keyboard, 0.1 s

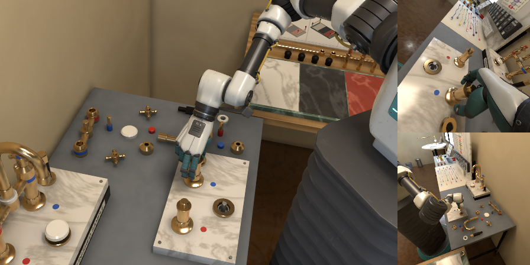R 62 849 768, 0 100 0, -43 0 -90, 54, tips 15 12 124, 23 81 126, 7 81 125, -10 40 66, -22 39 59. Base. Camera 938, 6 69 73, 100 -8 0

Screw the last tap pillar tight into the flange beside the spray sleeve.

> q5
